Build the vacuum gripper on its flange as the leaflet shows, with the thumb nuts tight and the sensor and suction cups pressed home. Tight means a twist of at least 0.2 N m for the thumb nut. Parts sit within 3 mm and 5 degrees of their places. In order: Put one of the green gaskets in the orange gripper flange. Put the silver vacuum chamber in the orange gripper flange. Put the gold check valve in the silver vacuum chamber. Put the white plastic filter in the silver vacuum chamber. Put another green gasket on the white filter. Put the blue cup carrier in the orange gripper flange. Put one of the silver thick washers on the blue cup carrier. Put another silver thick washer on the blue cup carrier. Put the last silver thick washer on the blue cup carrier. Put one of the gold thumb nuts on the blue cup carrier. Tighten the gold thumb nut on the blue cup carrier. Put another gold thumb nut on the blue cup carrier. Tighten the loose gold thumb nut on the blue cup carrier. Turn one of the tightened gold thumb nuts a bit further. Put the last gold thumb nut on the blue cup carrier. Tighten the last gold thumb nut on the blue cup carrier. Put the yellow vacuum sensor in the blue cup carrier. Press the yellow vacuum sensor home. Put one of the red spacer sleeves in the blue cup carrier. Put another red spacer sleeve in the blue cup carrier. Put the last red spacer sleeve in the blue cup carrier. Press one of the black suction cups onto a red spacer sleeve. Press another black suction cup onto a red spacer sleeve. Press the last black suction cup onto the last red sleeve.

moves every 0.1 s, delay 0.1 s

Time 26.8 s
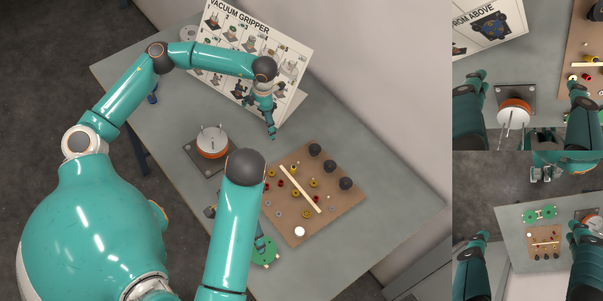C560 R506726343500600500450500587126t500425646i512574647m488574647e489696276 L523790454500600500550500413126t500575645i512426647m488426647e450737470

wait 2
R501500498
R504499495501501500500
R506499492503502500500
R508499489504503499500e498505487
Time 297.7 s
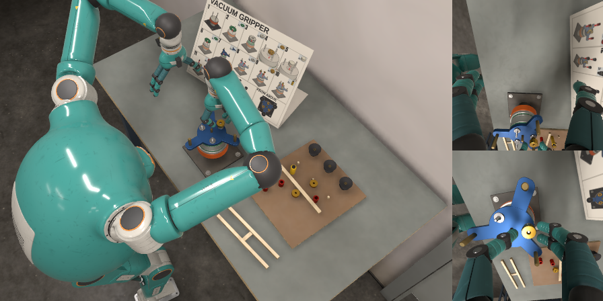C560 R492782447500600500587500549030t500476645i512523646m488523647e518732377 L456781486499600500582501557126t500584640i512417641m488417641e394727526

R501500500500456500500
R500500500500465500500e500503502
R500502500499480500500
R500504500
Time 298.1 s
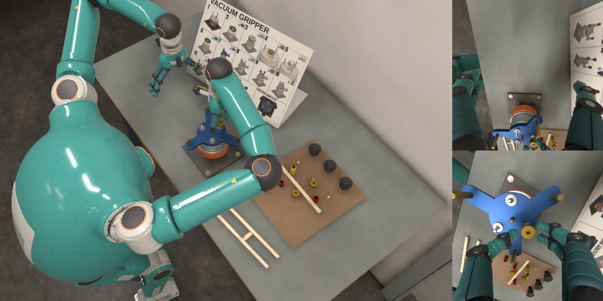C560 R492783446500600500530500595030t500476645i512523646m488523647e519736377 L456781486499600500582501557126t500584640i512417641m488417641e394727526

R500505500
R500504500
hold
hold
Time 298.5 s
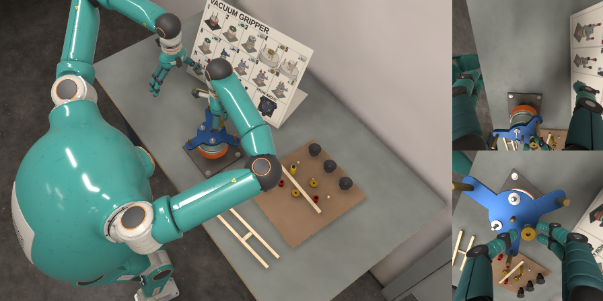C560 R492784446500600500524500597030t500476645i512523646m488523647e519737378 L456781486499600500582501557126t500584640i512417641m488417641e394727526

hold
Rt500504500i500495500m500495500
hold
Rm500495500
Rt500504500i500495500m500495500
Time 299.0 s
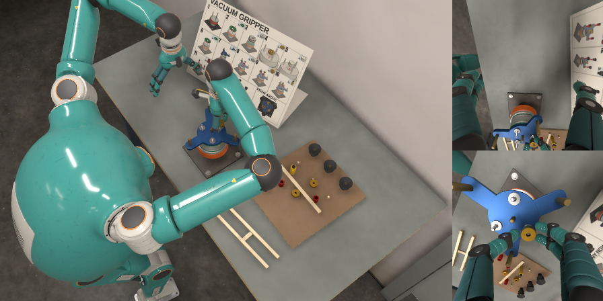C560 R492784446500600500524500597024t500478645i512520646m488520647e519737378 L456781486499600500582501557126t500584640i512417641m488417641e394727526

R500501500t500504500i500495500m500495500
Rt500499500m500500499
Ri500498500m500501499
Rt500504499i500498499m500496499
Rt500509498i500495498m500492498
hold
Ri500495498
Rm500493498
R500500500500507500500
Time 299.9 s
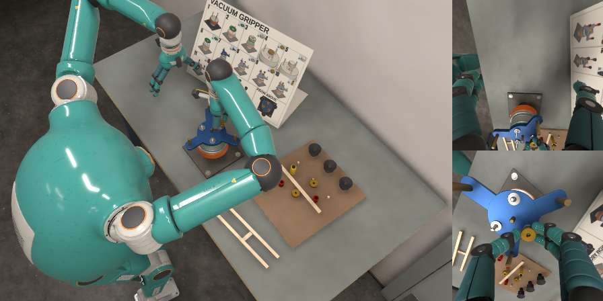C560 R492785446500600500524500597018t500482645i512515646m488517647e519737378 L456781486499600500582501557126t500584640i512417641m488417641e394727526

R500500500500520500500t500507497i500495498
R500500500500533500500
R500500500500545500500
R500500501500551499500
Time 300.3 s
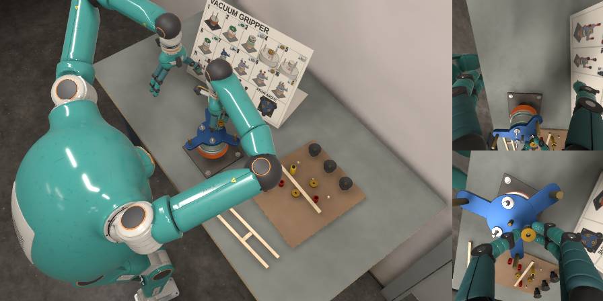C560 R492785446500600500550501587017t500482645i512515646m488517647e519736378 L456781486499600500582501557126t500584640i512417641m488417641e394727526

R499500500500553499500e497489498
R499500500500554500500m500492497
R500500500501554500500t500508497i500493498m500491497
R500500500500554500500t500509497m500489497
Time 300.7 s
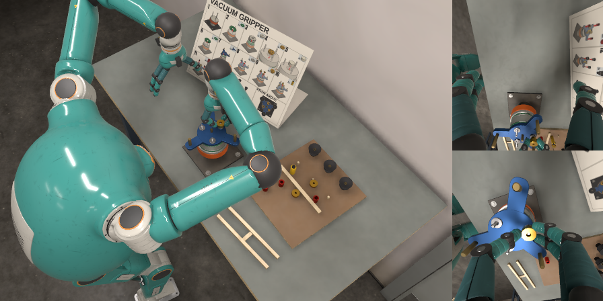C560 R492784447500600500596500527017t500482645i512515646m488518647e518732377 L456781486499600500582501557126t500584640i512417641m488417641e393725526

R499500500500553500500m500490497e497489499
R499500500500553500500
R499500500500553500500
R499500500500554500500
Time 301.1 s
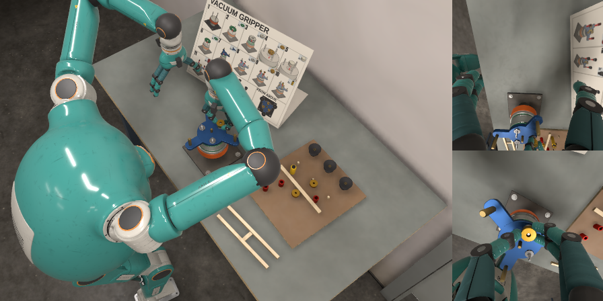C560 R492785447500600500587499451017t500482645i512515646m488517647e517728377 L456781486499600499582501557126t500584640i512417641m488417641e394726526

R499500500500554500500e496488499
R499500500500553500500
R499500500500554500500
R499500500501553500500
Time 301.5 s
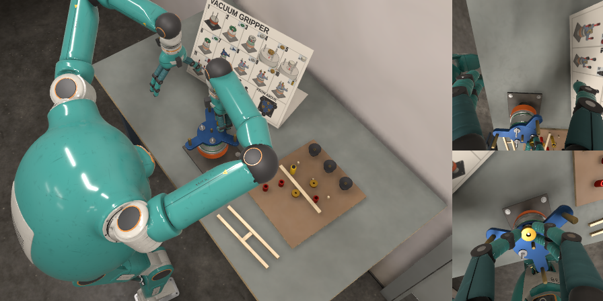C560 R492785447501600499525499403017t500482645i512515646m488517647e515724377 L456781486499600500582501557126t500584640i512417641m488417641e393725526

R499500500501554500500e495488499
R499500500500554500500 Le500503501
R499500501500554500500e493487500
R499500501500554500500
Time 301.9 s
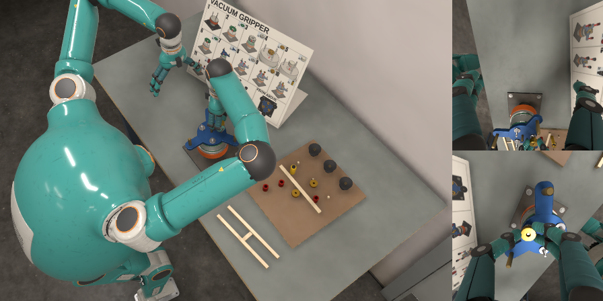C560 R493785447500600499449500414017t500482645i512515646m488517647e514720376 L456781486499600500582501557126t500584640i512417641m488417641e393726526

R499499501500553500500
R499500501501553500500
R499500501501554500500
R499500501500554500500e491485500
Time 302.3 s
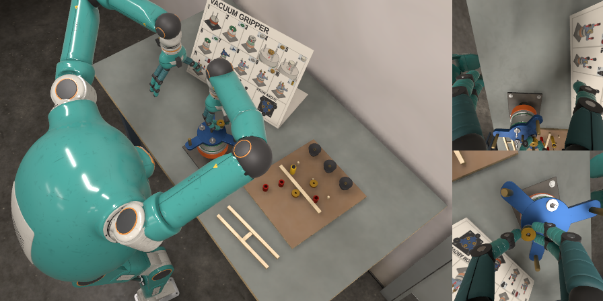C560 R493785447500600499403500476017t500482645i512515646m488517647e511715376 L456781486499600500582501557126t500584640i512417641m488417641e394727526

R499500501500554500500
R499500501500548500500
R499500501500540500500
R500500501500528500500
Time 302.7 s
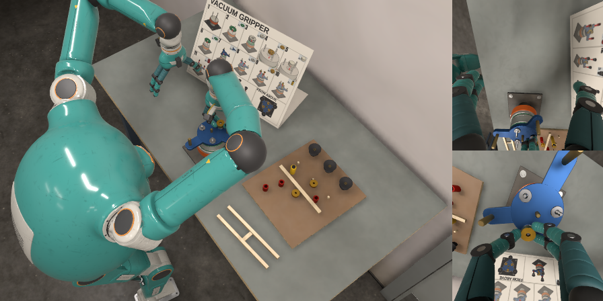C560 R493785447500600499414500551017t500482645i512514646m488516647e508709376 L456781486499600500582501557126t500584640i512417641m488417641e394726526

hold
R500500501501503500500
hold
hold
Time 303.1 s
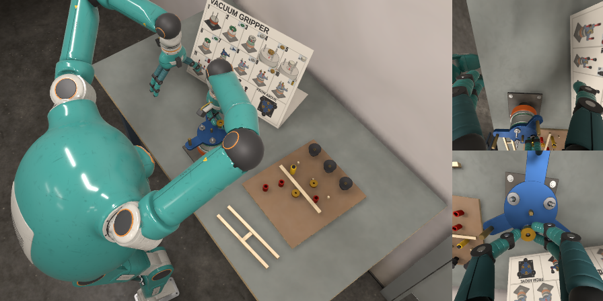C560 R493785447499600499429500570017t500481645i512514646m488516647e506707376 L456781486499600500582501557126t500584640i512417641m488417641e394726526

Rt500505498i500497499m500495498
Rt500499500i500499500m500499500
Rt500499500i500502500m500502500
Rt500498500i500503500m500503500
Rt500497500i500504500m500504500
Rt500497500i500504500m500504500
Rt500497500
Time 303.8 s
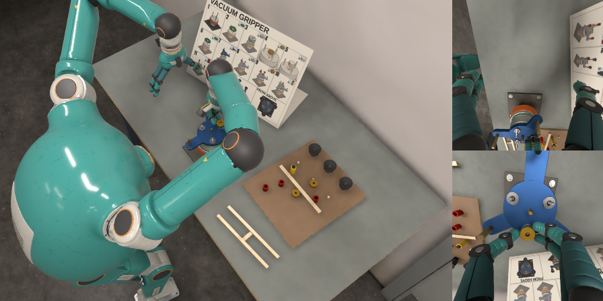C560 R493785447500600500429500571022t500478645i512517646m488519647e506707376 L456781486499600500582501557126t500584640i512417641m488417641e394726526

Rt500499500i500504500m500503500
hold
Ri500503500
R500499500
R500497500
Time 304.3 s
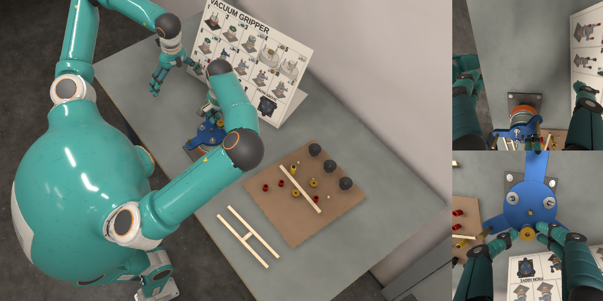C560 R493785447500600500429500571029t500476645i512522646m488523647e506707376 L456781486499600500582501557126t500584640i512417641m488417641e393726526

R500495500
R500495500
R500496500500493500500
R500498500500480500500
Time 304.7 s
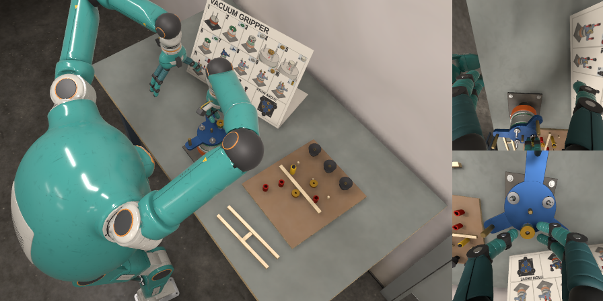C560 R493783447500600500429500571030t500476645i512523646m488523647e506707375 L456781486499600500582501557126t500584640i512417641m488417641e394726526

R501500500500466500500
R501500501500455500500
R500500501500450500500
R500500501500447500500e506511501
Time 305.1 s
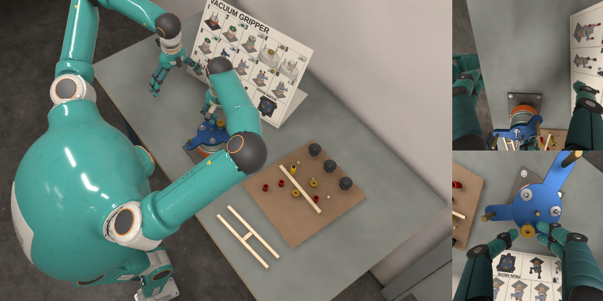C560 R493783447500600500405500532030t500476645i512523646m488523647e509710375 L456781486499600500582501557126t500584640i512417641m488417641e394726526

R500501500500446500500
R499500501500446500500
R500499501500447500500
R500501500500447500500
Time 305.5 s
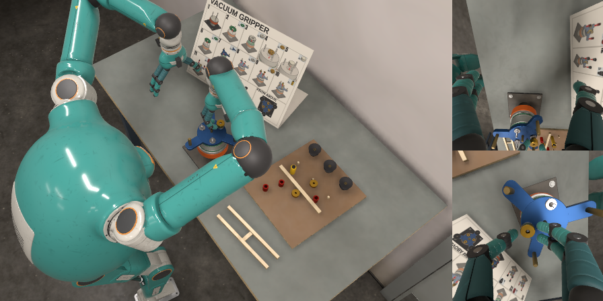C560 R492782447500600500411500454030t500476645i512523646m488523647e512716375 L456781486499600500582501557126t500584640i512417641m488417641e394727526

R500501500500446500500e505509501
R499500500500446500500
R499500501500447500500
R500503500500447500500
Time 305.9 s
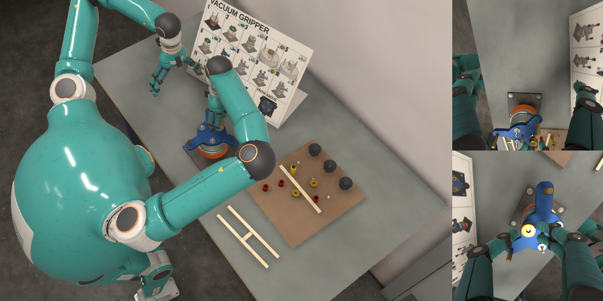C560 R492782447500600500470500405030t500476645i512523646m488523647e514720376 L456781486499600500582501557126t500584640i512417641m488417641e393725526

R500499500500447500500
R499499500500447500500
R499500500500446500500e503508501
R499501500500446500500
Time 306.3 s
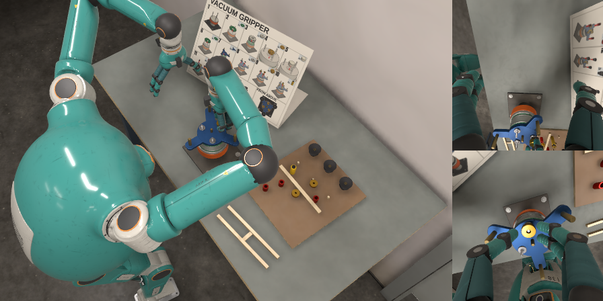C560 R492782447500600500547499412030t500476645i512523646m488523647e516726377 L456781486499600500582501557126t500584640i512417641m488417641e393726526

R499500499500447500500
R500499500500447500500
R500500499500447500500e503508500
R499500499500446501500
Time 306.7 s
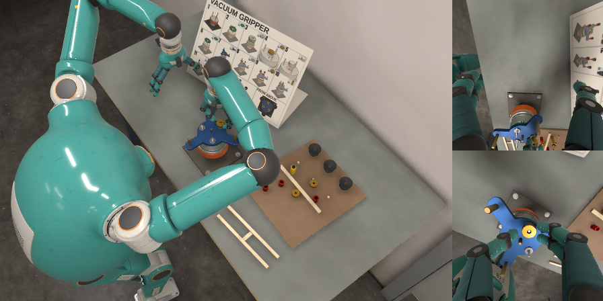C560 R492783447501600500596499472030t500476645i512523646m488523647e517730377 L456781486499600500582501557126t500584640i512417641m488417641e393726526

R500500499500446500500
R500499500500446500500
R500501499500446500500e501507501
R500501500500447500500
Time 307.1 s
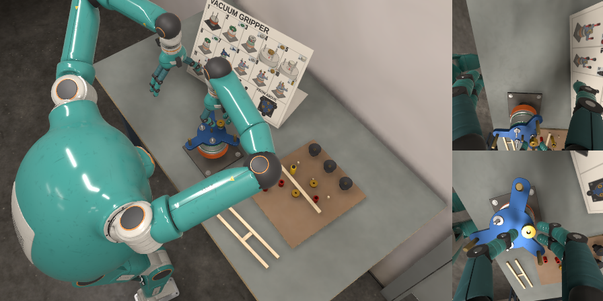C560 R492782446500600500587500549030t500476645i512523646m488523647e519734377 L456781486499600500582501557126t500584640i512417641m488417641e394727526

R501500500500452500500
R501503499499460501500
R501500500500473500500
R500504500500487500500
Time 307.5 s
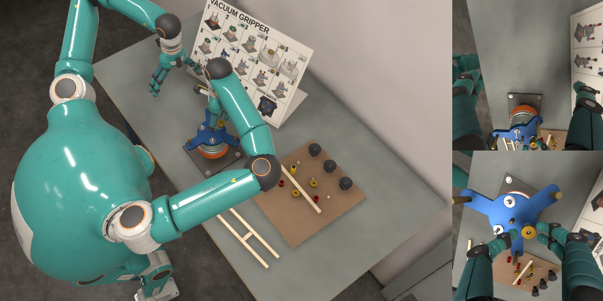C560 R492783446500600500535500594030t500476645i512523646m488523647e519737378 L456781486499600499582501557126t500584640i512417641m488417641e394726526

R500505500
R500504500
R500503500
hold
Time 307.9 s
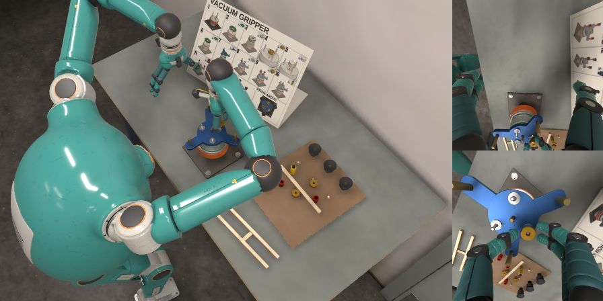C560 R493784446500600500524500597030t500476645i512523646m488523647e519738378 L456781486499600500582501557126t500584640i512417641m488417641e393726526

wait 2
Rt500505500i500496500m500495500
hold
Rt500505500i500496500m500495500
Rt500505500i500496500m500495500
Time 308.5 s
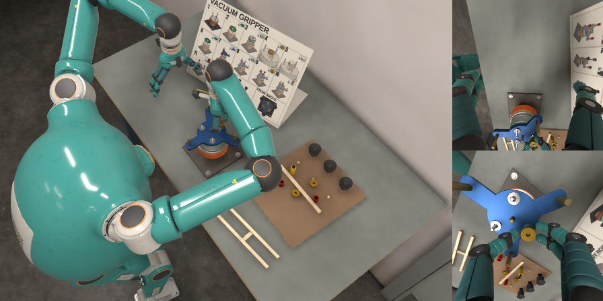C560 R492785446500600500524500597024t500479645i512520646m488520647e520738378 L456781486499600500582501557126t500584640i512417641m488417641e393726526

Rt500499500i500496500m500495500
Rt500499500i500496501m500499500
Ri500495500
Rt500503499i500499500m500497499
Rt500507498i500498498m500494498
Rt500510497i500496498m500492498
Ri500495498
hold
R500500500500507500500m500492497
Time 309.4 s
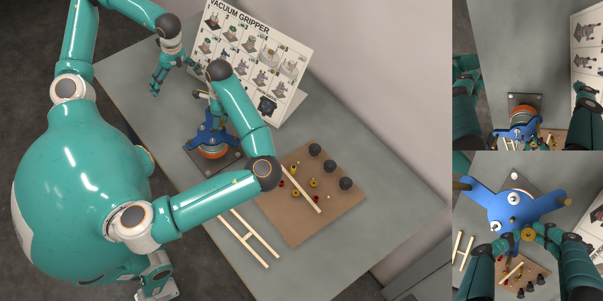C560 R493785446500600500524500597018t500481645i512516646m488517647e520738378 L456781486499600500582501557126t500584640i512417641m488417641e393726526

R500500500500520500500i500495498
R499500501500534500500
R499500501500545500500e499490499
R499500501500551500500
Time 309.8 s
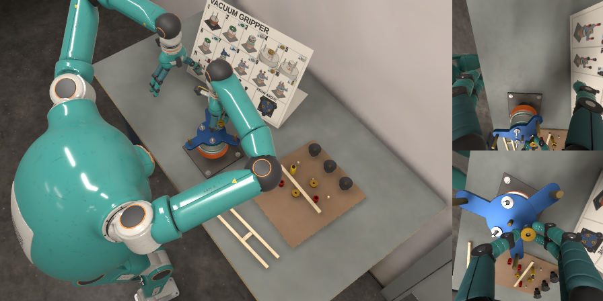C560 R492785446500600500550500587018t500481645i512515646m488517647e519738378 L456781486499600500582501557126t500584640i512417641m488417641e393726526

R499500500500553500500
R499499500500553499500t500508497i500495498
R499500501500553500500t500507498i500495499
R499500501500554500500
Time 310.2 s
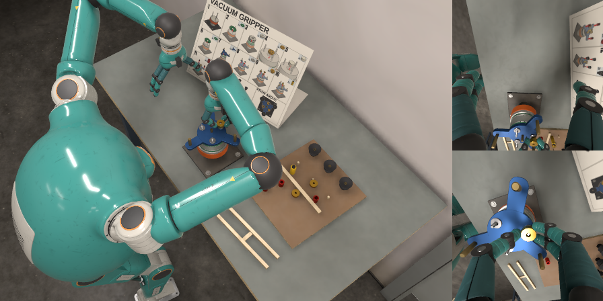C560 R492785447500600500596500527017t500482645i512516646m488517647e519734377 L456781486499600500582501557126t500584640i512417641m488417641e394727526

R499499500500553500500t500508497i500493498m500490497e497489499
R500500500500554500500t500509497i500492497m500489497 Le499497499
R500500500500553500500
R500499501500553500500
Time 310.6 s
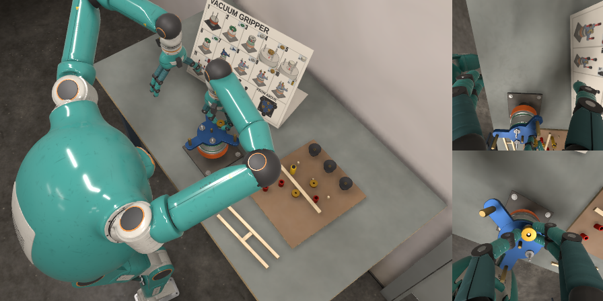C560 R492785447500600500587500450017t500482645i512516646m488517647e518730377 L456781486499600500582501557126t500584640i512417641m488417641e394727526

R500500500500554500500t500510496i500492497m500489496
R499500500500554500500
R499500501500554500500
R499500501500554500500e495488499
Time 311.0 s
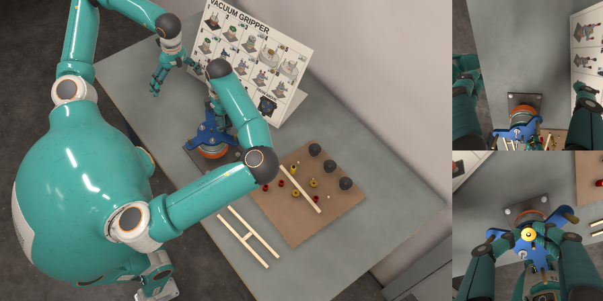C560 R492785447500600500525500403017t500482645i512516646m488516647e516726377 L456781486499600500582501557126t500584640i512417641m488417641e393726526

R499500500500553500500
R499500500500553500500
R499499500500553500500
R499499500500553500500
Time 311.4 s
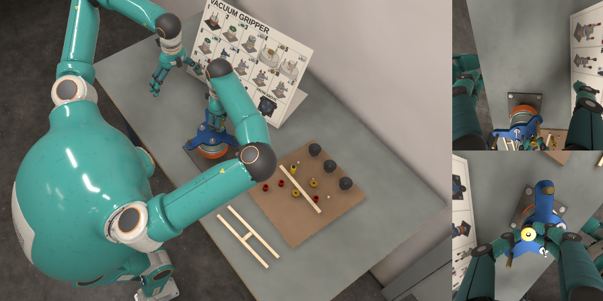C560 R493785447500600499448499414017t500482645i512516646m488516647e514721376 L456781486499600500582501557126t500584640i512417641m488417641e394727526

R499500500500553500500e493486500
R499500500500554500500
R499499501500554500500
R499499501500553500500
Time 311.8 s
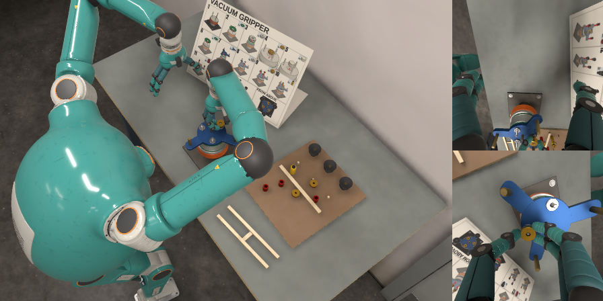C560 R493785447500600500403500477017t500481645i512515646m488516647e512716376 L456781486499600500582501557126t500584640i512417641m488417641e393726526

R499499500500554500500
R499499500500549500500
R499500501500540500500
R499500501500527500500t500509497i500494498m500492498
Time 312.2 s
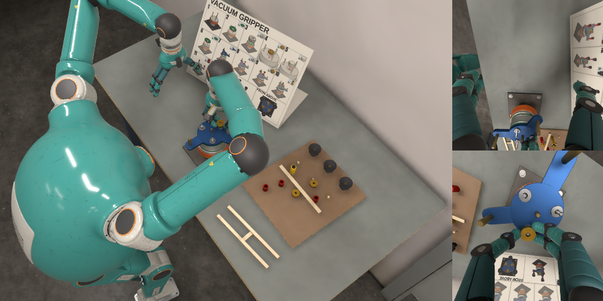C560 R493785447499600500414500551017t500481645i512515646m488516647e509711375 L456781486499600500582501557126t500584640i512417641m488417641e393726526

R500499501500512500500t500510497
Rt500511496i500494498m500492497
hold
hold
